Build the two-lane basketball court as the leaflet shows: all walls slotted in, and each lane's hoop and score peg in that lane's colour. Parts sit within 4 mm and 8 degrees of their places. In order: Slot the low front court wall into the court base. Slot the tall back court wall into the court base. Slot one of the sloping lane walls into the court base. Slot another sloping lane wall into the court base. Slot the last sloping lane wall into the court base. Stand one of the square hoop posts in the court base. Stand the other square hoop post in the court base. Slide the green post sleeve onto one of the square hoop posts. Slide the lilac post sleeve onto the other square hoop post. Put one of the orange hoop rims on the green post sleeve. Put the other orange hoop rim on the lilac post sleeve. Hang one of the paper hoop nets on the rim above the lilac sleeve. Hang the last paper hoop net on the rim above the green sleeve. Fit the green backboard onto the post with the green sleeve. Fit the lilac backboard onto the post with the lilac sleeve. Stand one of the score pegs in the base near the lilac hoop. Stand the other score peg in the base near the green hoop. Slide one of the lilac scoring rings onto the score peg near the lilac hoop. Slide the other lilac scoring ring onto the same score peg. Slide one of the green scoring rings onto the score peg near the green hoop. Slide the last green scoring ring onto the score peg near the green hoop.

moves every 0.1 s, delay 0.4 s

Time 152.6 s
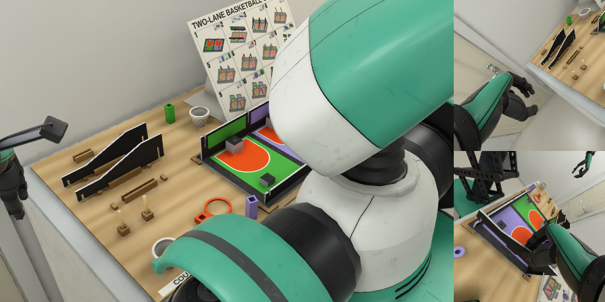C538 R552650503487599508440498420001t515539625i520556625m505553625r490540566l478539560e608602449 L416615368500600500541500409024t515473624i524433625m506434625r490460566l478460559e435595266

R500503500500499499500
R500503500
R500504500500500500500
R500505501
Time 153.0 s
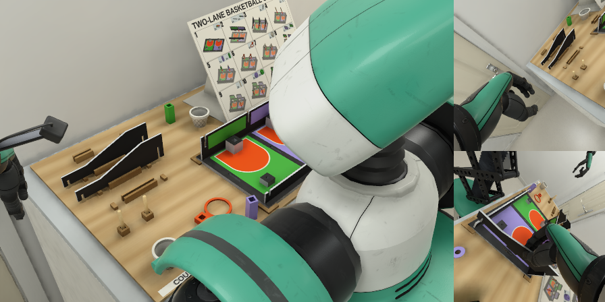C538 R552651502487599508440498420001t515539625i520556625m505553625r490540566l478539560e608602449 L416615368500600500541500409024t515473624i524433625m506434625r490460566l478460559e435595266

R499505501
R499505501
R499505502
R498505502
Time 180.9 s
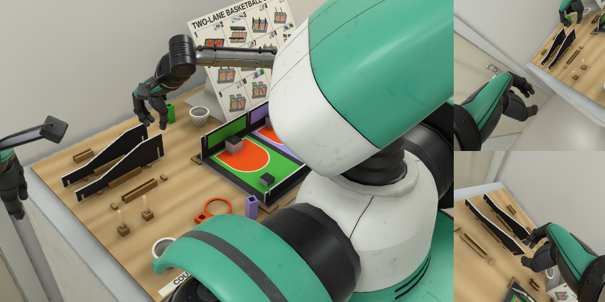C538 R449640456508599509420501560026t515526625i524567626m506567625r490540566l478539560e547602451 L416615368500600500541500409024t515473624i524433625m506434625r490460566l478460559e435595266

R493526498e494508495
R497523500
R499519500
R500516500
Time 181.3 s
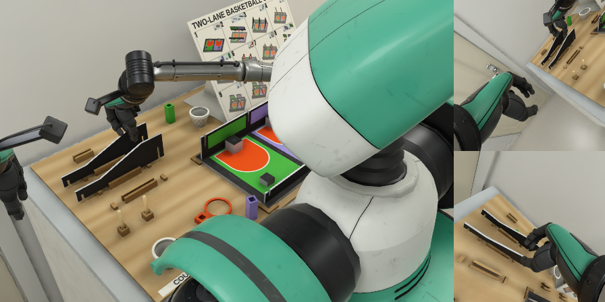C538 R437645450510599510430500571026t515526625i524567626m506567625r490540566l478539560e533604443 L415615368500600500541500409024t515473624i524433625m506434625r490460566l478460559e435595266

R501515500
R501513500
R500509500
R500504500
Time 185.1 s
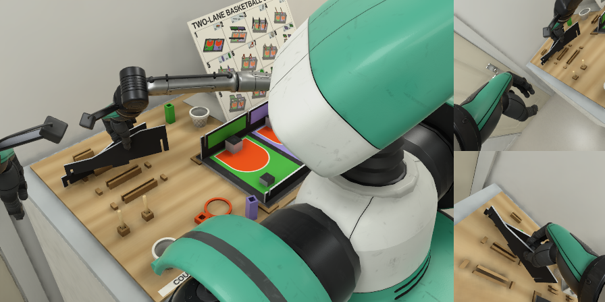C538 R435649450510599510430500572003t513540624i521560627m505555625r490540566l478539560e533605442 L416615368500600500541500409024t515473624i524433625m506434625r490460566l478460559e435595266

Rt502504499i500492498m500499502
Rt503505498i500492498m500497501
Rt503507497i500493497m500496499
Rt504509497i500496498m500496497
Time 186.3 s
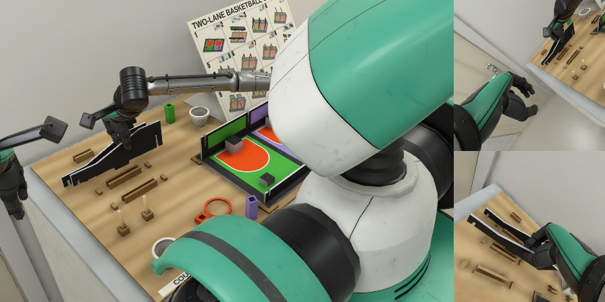C538 R435649450510599510430500572001t514538624i522554625m504554626r490540566l478539560e533605442 L416615368500600500541500409024t515473624i524433625m506434625r490460566l478460559e435595266

R508476501503496499500
R517482504503492500500
R527489507502488500500
R533495509501485500500
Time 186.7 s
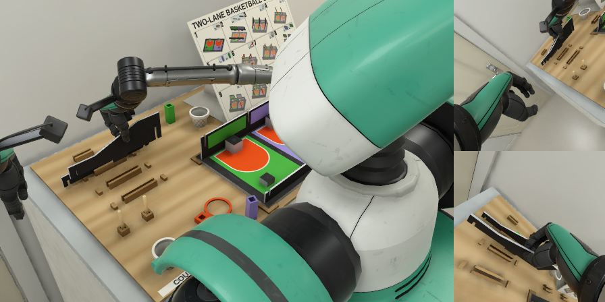C538 R436641449510599513430498571001t514538624i522554625m504554626r490540566l478539560e533600443 L416615368500600500541500409024t515473624i524433625m506434625r490460566l478460559e435595266

R534498510500484500500e544501519
R534499510500484500500e546500516
R534499509501485500500
R535499509501485500500
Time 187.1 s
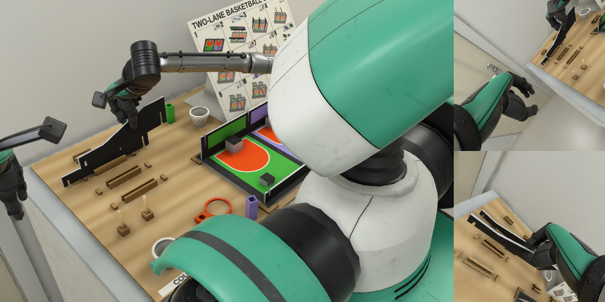C538 R446634452507598518419495558001t514538624i522554625m504554626r490540566l478539560e545599450 L416615368500600500541500409024t515473624i524433625m506434625r490460566l478460559e435595266

R535500509500484500500
R534499510500484500500
R533498510500484500500
R533499509500484500500
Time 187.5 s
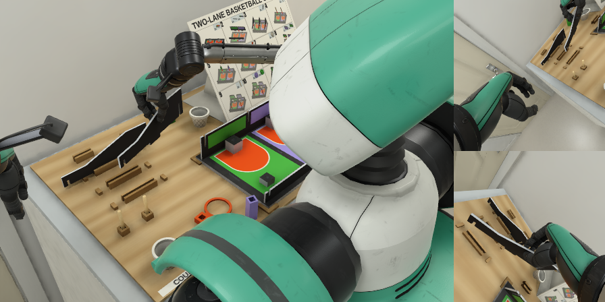C538 R460633456502598521408494538001t514538624i522554625m504554626r490540566l478539560e565600456 L415615368500600500541500409024t515473624i524433625m506434625r490460566l478460559e435595266

R534499509501484500500
R534499510501485500500
R533499510500485500500
R532500510500485500500
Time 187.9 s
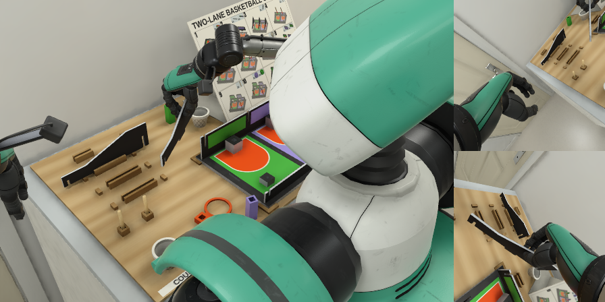C538 R473633460497598522402493518001t514538624i522554625m504554626r490540566l478539560e584601456 L416615368500600500541500409024t515473624i524433625m506434625r490460566l478460559e435595266

R531501510500485500500
R528502509500486500500
R526502508500487500500
R525502508500488499500
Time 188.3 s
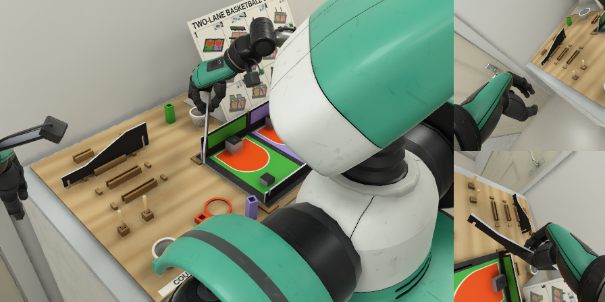C538 R487633464492597522400493495001t514538624i522554625m504554626r490540566l478539560e600600452 L416615368500600500541500409024t515473624i524433625m506434625r490460566l478460559e435595266

R524502508500488499500
R523502507500488500500
R522502507499489500500
R522503507499489500500
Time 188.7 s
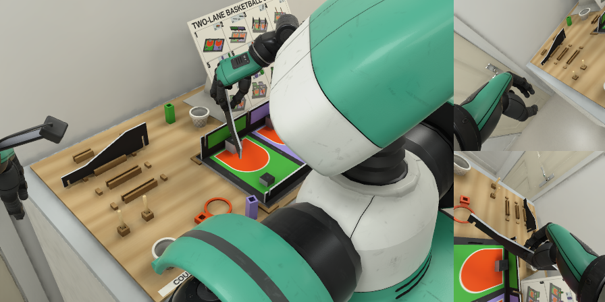C538 R500634468487597520404493473001t514538624i522554625m504554626r490540566l478539560e610599448 L416615368500600500541500409024t515473624i524433625m506434625r490460566l478460559e435595266

R521503506500489500500
R522503506500489499500
R521503507500489499500
R521503507500489500500
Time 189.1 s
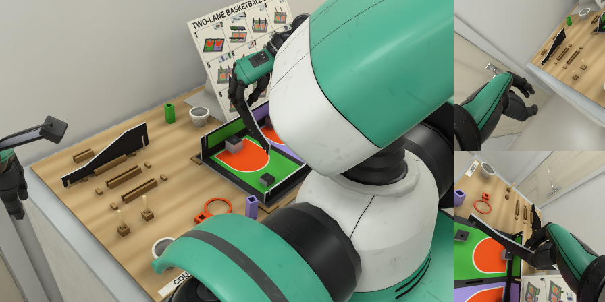C538 R509635471483597517410492457001t514538624i522554625m504554626r490540566l478539560e615597445 L416615368500600500541500409024t515473624i524433625m506434625r490460566l478460559e435595266

R521503506500490500500
R517502505500492499500
R511501504500494499500
R505501502
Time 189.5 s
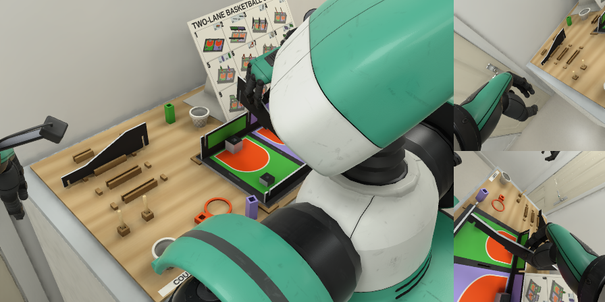C538 R517636473481597515417493444001t514538624i522554625m504554626r490540566l478539560e618597443 L416615368500600500541500409024t515473624i524433625m506434625r490460566l478460559e435595266

hold
hold
R500499499
hold
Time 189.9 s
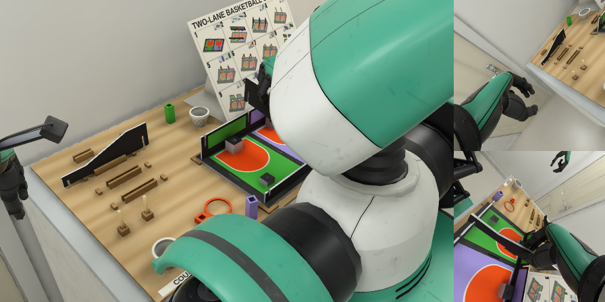C538 R524637475480597513424493435001t514538624i522554625m504554626r490540566l478539560e619596443 L416615368500600500541500409024t515473624i524433625m506434625r490460566l478460559e435595266

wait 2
R500501500499499500500
R500503501499498499500
R500504501499497498500
R501505501499497498500
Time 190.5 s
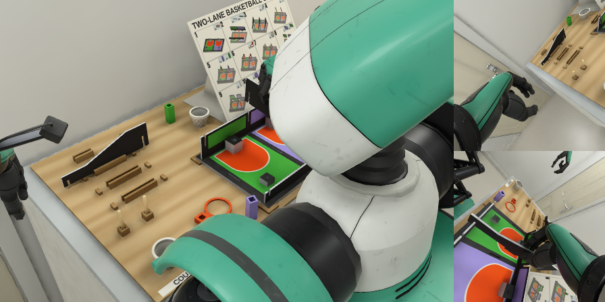C538 R524637475480597513424493435001t514538624i522554625m504554626r490540566l478539560e619596442 L416615368500600500541500409024t515473624i524433625m506434625r490460566l478460559e435595266

R501505501499496498500
R500505500499496498500
R500504500499497498500
R500503500499498499500
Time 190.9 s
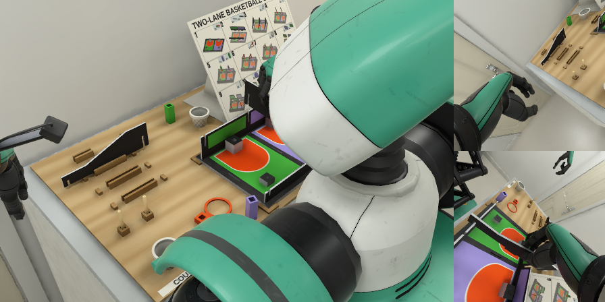C538 R524638476481598511426493433001t514538624i522554625m504554626r490540566l478539560e617597444 L416615368500600500541500409024t515473624i524433625m506434625r490460566l478460559e435595266

hold
hold
hold
hold
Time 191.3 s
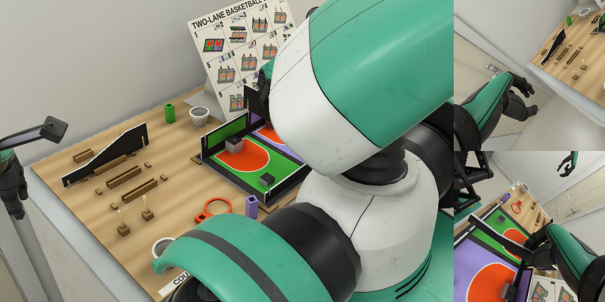C538 R524640476483598508429494429001t514538624i522554625m504554626r490540566l478539560e615598445 L416615368500600500541500409024t515473624i524433625m506434625r490460566l478460559e435595266

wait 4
R501500500
R500501501
R500502501
R500504500
R501504500
R501504500
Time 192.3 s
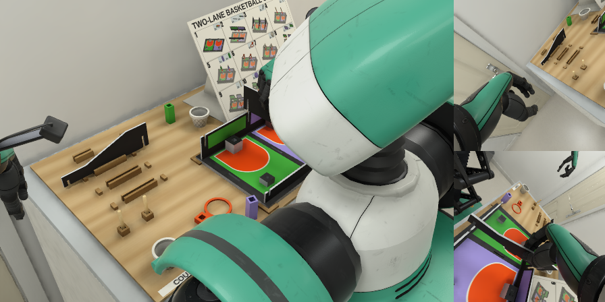C538 R524641476483598508430494429001t514538624i522554625m504554626r490540566l478539560e615598445 L416615368500600500541500409024t515473624i524433625m506434625r490460566l478460559e435595266

R500504500
R500506499
R500508500
R500509500
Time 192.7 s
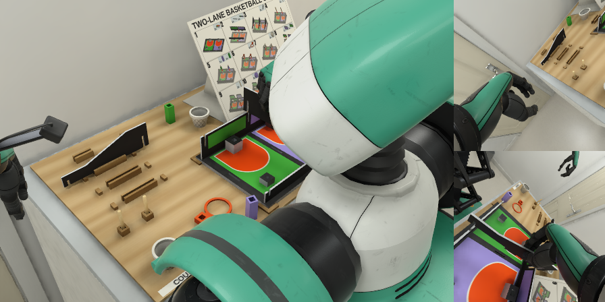C538 R524642476483598508430494429001t514538624i522554625m504554626r490540566l478539560e615599445 L416615368500600500541500409024t515473624i524433625m506434625r490460566l478460559e435595266

R500508500
R500508500
R500508500
R500507500
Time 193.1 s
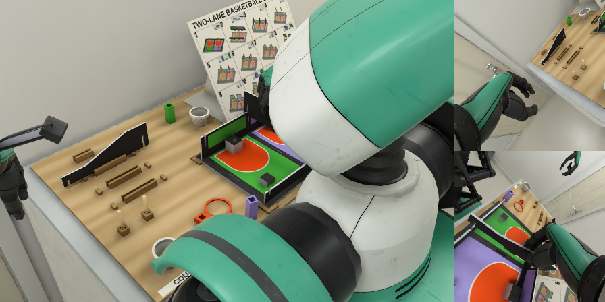C538 R524646476483598508429494429001t514538624i522554625m504554626r490540566l478539560e615599445 L416615368500600500541500409024t515473624i524433625m506434625r490460566l478460559e435595266

R500504500
R500502500
hold
hold
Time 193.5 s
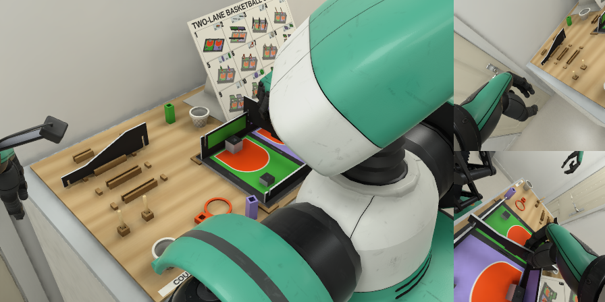C538 R524649476483598508430494429001t514538624i522554625m504554626r490540566l478539560e615600445 L416615368500600500541500409024t515473624i524433625m506434625r490460566l478460559e435595266

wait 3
R500500499501500500500
R500501499
R500501499
R500501499
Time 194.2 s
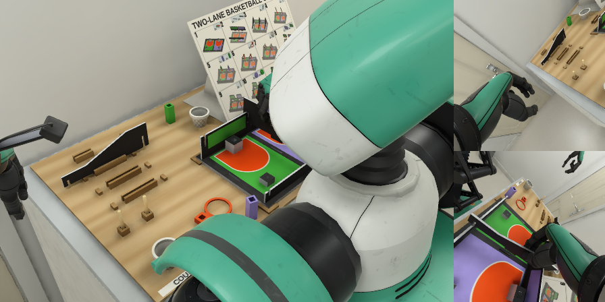C538 R524650476483598508430494429001t514538624i522554625m504554626r490540566l478539560e615600445 L416615368500600500541500409024t515473624i524433625m506434625r490460566l478460559e435595266

R500502500
R500503500
R500503500
R500502500
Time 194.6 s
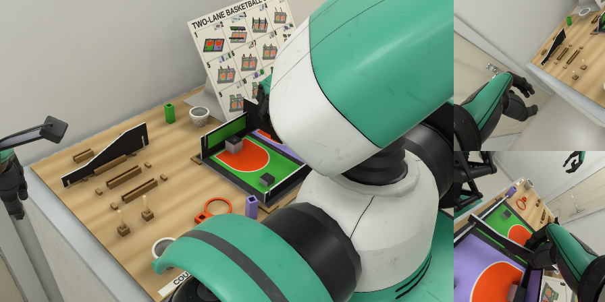C538 R524650476483598509430495429001t514538624i522554625m504554626r490540566l478539560e615600445 L416615368500600500541500409024t515473624i524433625m506434625r490460566l478460559e435595266

R500502500
R500502500
R500502500
R500503500
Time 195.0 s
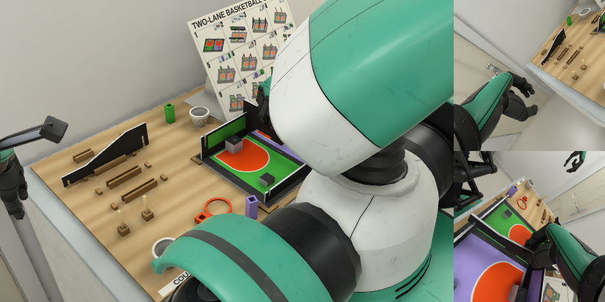C538 R524651476483598509430495429001t514538624i522554625m504554626r490540566l478539560e615600445 L416615368500600500541500409024t515473624i524433625m506434625r490460566l478460559e435595266

R500504500
R500504500
R500504499
R501503499
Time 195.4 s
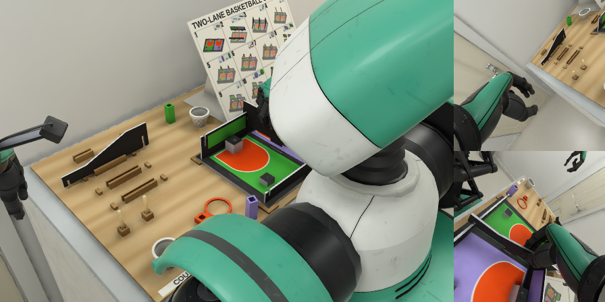C538 R524653476483598509430494429001t514538624i522554625m504554626r490540566l478539560e615600445 L416615368500600500541500409024t515473624i524433625m506434625r490460566l478460559e435595266

R501502500
hold
hold
hold
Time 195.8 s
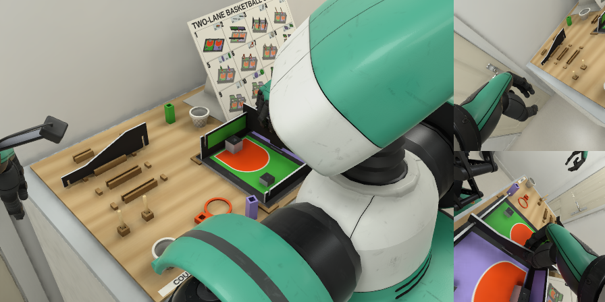C538 R524654476483598509430495429001t514538624i522554625m504554626r490540566l478539560e615600445 L416615368500600500541500409024t515473624i524433625m506434625r490460566l478460559e435595266

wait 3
R500500500500501500500
hold
R499501499
R499501500499500500500
R500502500
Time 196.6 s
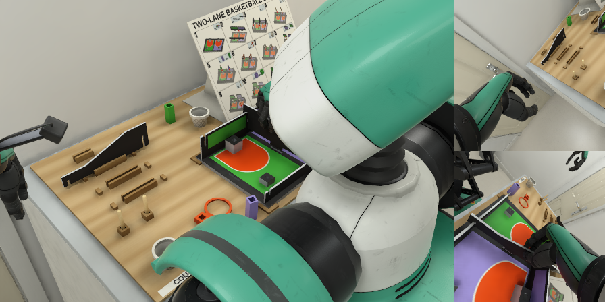C538 R524655476483598509429495430001t514538624i522554625m504554626r490540566l478539560e615601445 L416615368500600500541500409024t515473624i524433625m506434625r490460566l478460559e435595266

R500502500
R500502500
R500501500
R500501500
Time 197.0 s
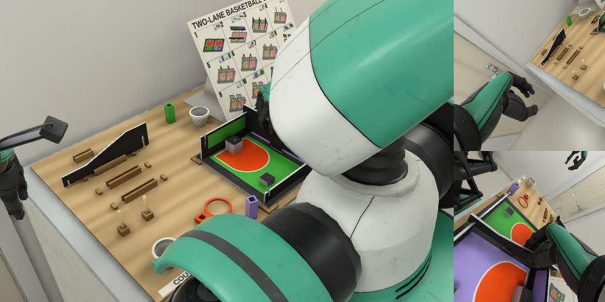C538 R524655476483598508429494430001t514538624i522554625m504554626r490540566l478539560e615601445 L416615368500600500541500409024t515473624i524433625m506434625r490460566l478460559e435595266

R500501500
R500501500
hold
hold
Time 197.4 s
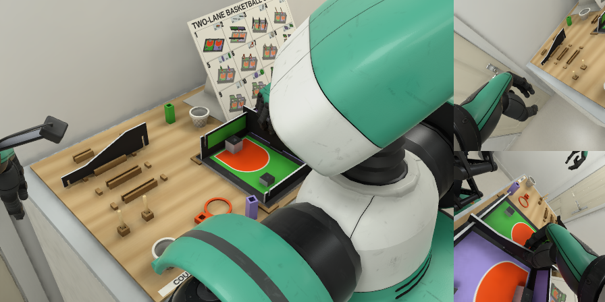C538 R524656476483598508429494430001t514538624i522554625m504554626r490540566l478539560e615601445 L416615368500600500541500409024t515473624i524433625m506434625r490460566l478460559e435595266

hold
hold
hold
hold
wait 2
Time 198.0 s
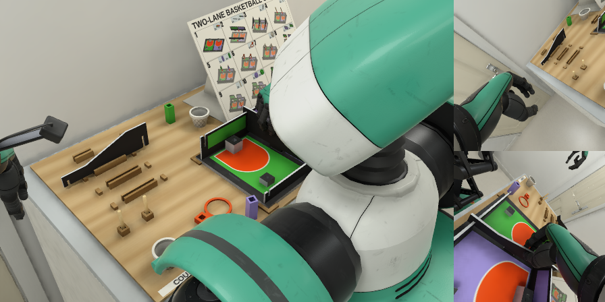C538 R524656476483598508429494430001t515538624i522554625m504554626r490540566l478539560e615601445 L416615368500600500541500409024t515473624i524433625m506434625r490460566l478460559e435595266

R500500500
R501501500500500501500
R501502500
R501502500
R500502500
R500503500
R500503500
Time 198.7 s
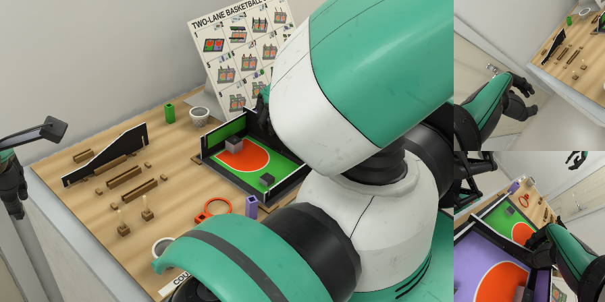C538 R524657476482598508429493430001t515538624i522554625m504554626r490540566l478539560e615601445 L416615368500600500541500409024t515473624i524433625m506434625r490460566l478460559e435595266

R500503500
R500502500
R500502500
R500502500
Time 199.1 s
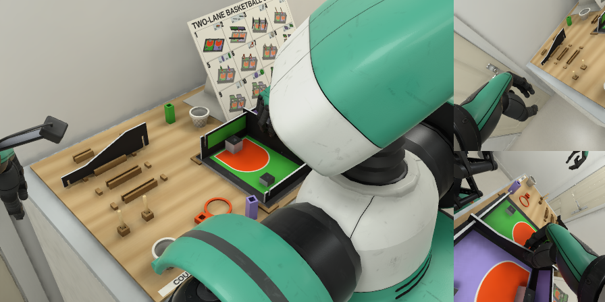C538 R524658476482598508429493430001t515538624i522554625m504554626r490540566l478539560e615601445 L416615368500600500541500409024t515473624i524433625m506434625r490460566l478460559e435595266

hold
R500501500
hold
hold
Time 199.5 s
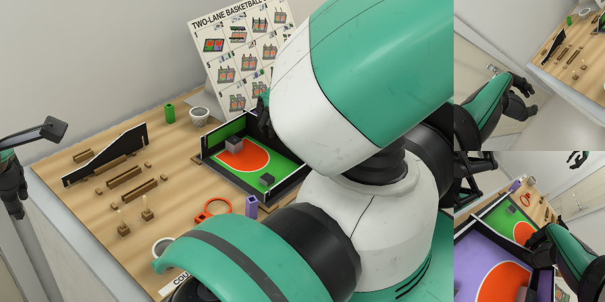C538 R524659476482598508429493430001t515538624i522554625m504554626r490540566l478539560e615602445 L416615368500600500541500409024t515473624i524433625m506434625r490460566l478460559e435595266

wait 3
Rt500501500i499500500m501500500
Rt501500500i500499500m500499500
Rt500499500i500501500m500501500
Rt500499500i500501500m499502500
R500500500t500498500i500503500m499503500
Rt500497500i500503500m499503500
Rt500492500i500509500m501509500
Rt500491500i501510500m502510500
hold
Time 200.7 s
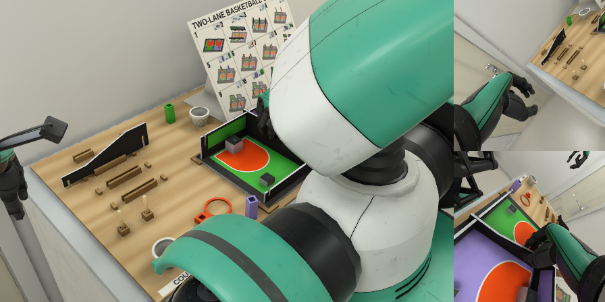C538 R524659476482598508429493430005t514536624i522556626m503556626r490540566l478539560e615602445 L416615368500600500541500409024t515473624i524433625m506434625r490460566l478460559e435595266

Ri501504500m502504500
hold
R500499500i501501500
R500494500
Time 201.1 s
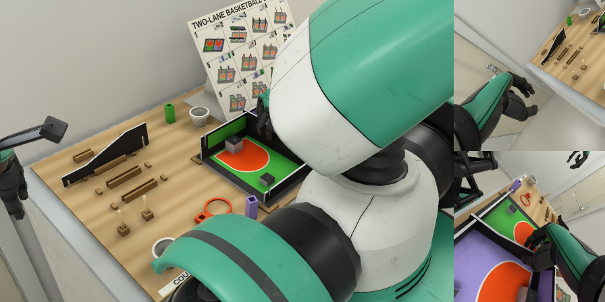C538 R524659476482598508429493430025t514527624i523566626m505567626r490540566l478539560e615602445 L416615368500600500541500409024t515473624i524433625m506434625r490460566l478460559e435595266

R500489500
R500483500
R500479499
R499477499
R497477499500501500500
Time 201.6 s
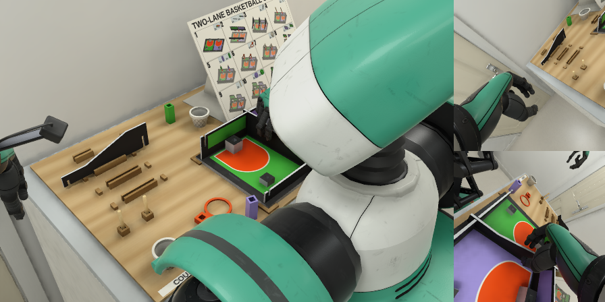C538 R524657476482598509429493430027t514526624i524568626m506568626r490540566l478539560e615601445 L416615368500600500541500409024t515473624i524433625m506434625r490460566l478460559e435595266

R488480498500506500500e497494503
R479484497500510499500
R471490496500513499500
R467496495499515500500
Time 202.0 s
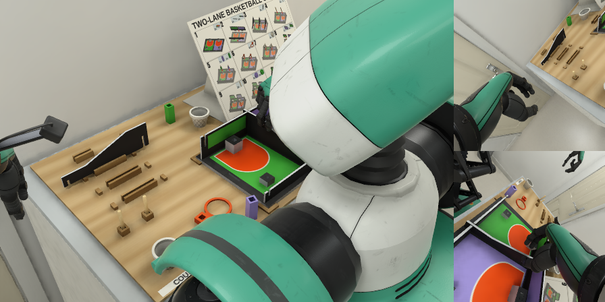C538 R524649475482598509429493430027t514526624i524568626m506568626r490540566l478539560e615600445 L416615368500600500541500409024t515473624i524433625m506434625r490460566l478460559e435595266

R466498494500516500500
R466498494500516500500
R466498495500516500500
R465498495500516500500
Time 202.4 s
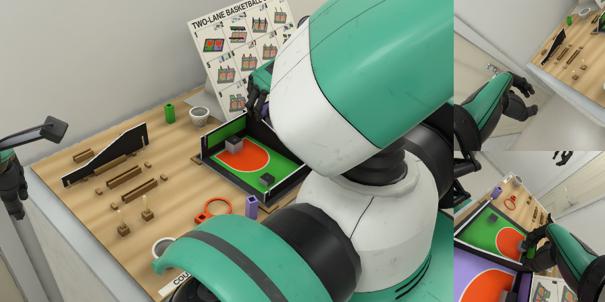C538 R514643474485598511419494442027t514526624i524568626m506568626r490540566l478539560e611599447 L416615368500600500541500409024t515473624i524433625m506434625r490460566l478460559e435595266

R465498494500516500500
R465498494500516500500
R465498494500516499500
R465498495500517499500
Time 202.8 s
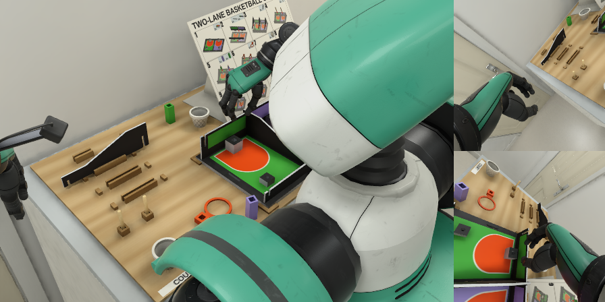C538 R498642472489599513406495466027t514526624i524568626m506568626r490540566l478539560e604601451 L416615368500600500541500409024t515473624i524433625m506434625r490460566l478460559e435595266

R466499495500517500500e470498507
R466498494500516500500
R465498494500516500500
R465499494500516499500
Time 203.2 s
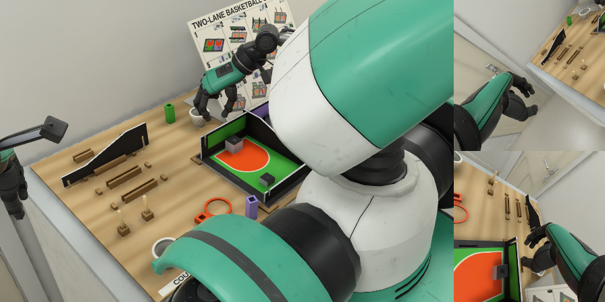C538 R483642469494599515401496489027t514526624i524568626m506568626r490540566l478539560e592602455 L416615368500600500541500409024t515473624i524433625m506434625r490460566l478460559e435595266

R466499495500516499500
R466498495500516500500
R466499495500516500500
R465499496500516499500
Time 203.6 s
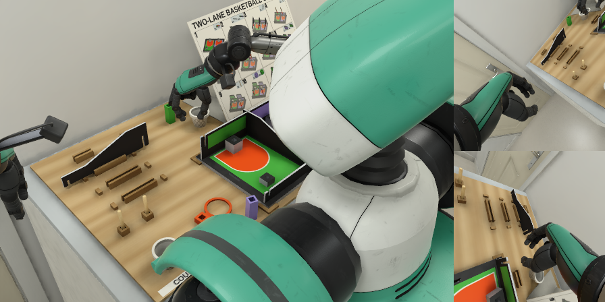C538 R470641467498599515401496510027t514526624i524568626m506568626r490540566l478539560e577601456 L416615368500600500541500409024t515473624i524433625m506434625r490460566l478460559e435595266

R465498496500517499500e456493491
R465498495500517499500
R466498495501516499500
R467499495501516499500
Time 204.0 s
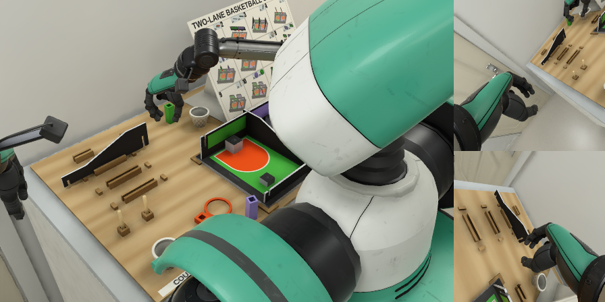C538 R453640465503599513407498536027t514526624i524568626m506568626r490540566l478539560e560601455 L416615368500600500541500409024t515473624i524433625m506434625r490460566l478460559e435595266

R467500495500516500500
R467502495500515500500
R472510496500511499500
R479519497500507499500
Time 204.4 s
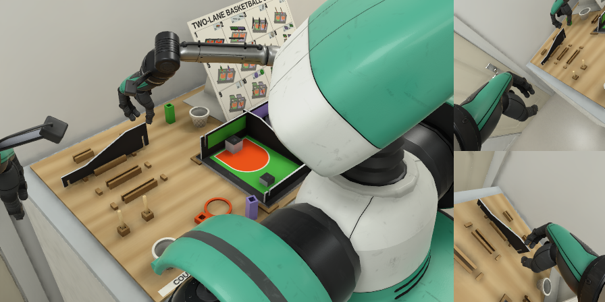C538 R441640463507599512416499555027t514526624i524568626m506568626r490540566l478539560e541598448 L416615368500600500541500409024t515473624i524433625m506434625r490460566l478460559e435595266

R486526498500504500500
R491527499
R496523500
R498519501
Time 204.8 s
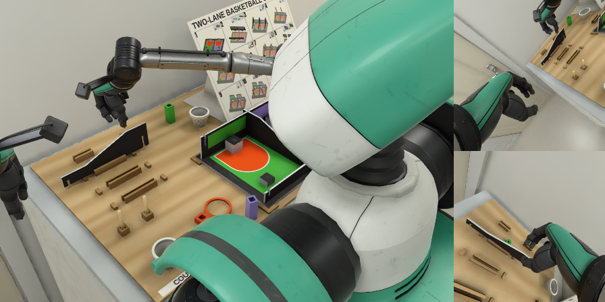C538 R427643461511599510429501571027t514526624i524568626m506568626r490540566l478539560e526599437 L415615368500600500541500409024t515473624i524433625m506434625r490460566l478460559e435595266

R500516500
R500515499
R501512500e500502500
R501509500
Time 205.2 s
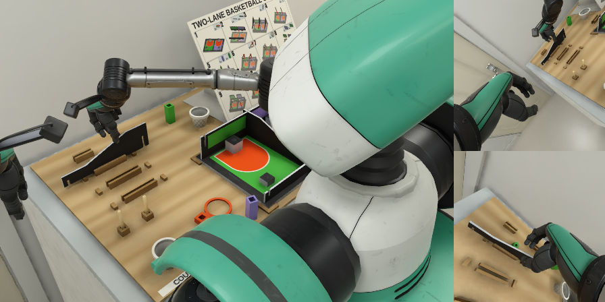C538 R424653461510599510430500572027t514526624i524568626m506568626r490540566l478539560e523603434 L416615368500600500541500409024t515473624i524433625m506434625r490460566l478460559e435595266

hold
hold
hold
R500500500t502513500i498494500m498493501
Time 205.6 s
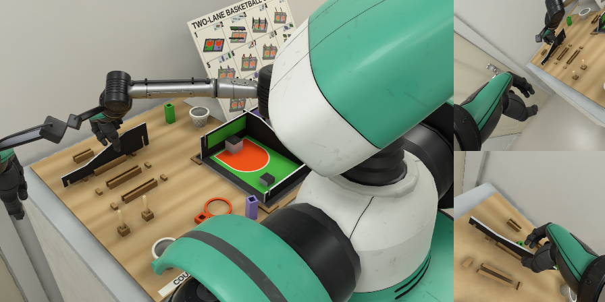C538 R424659461510599510430500571027t514526624i524568626m506568626r490540566l478539560e523605433 L416615368500600500541500409024t515473624i524433625m506434625r490460566l478460559e435595266

hold
Ri498494500m498493500
Ri499494500m500492499
Ri499494500
